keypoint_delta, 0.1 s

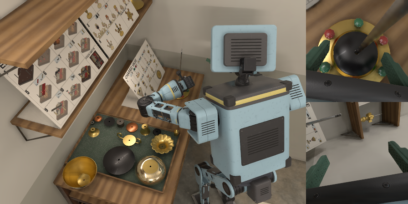R 355 933 1247, -87 -34 37, 31 -94 -13, 110. L 166 1225 1253, -18 78 60, 96 0 29, 96. Base. Camera 1274, -1 74 67, 100 1 0

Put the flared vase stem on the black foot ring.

R500500500 L502471483495499498504499501 B500500500
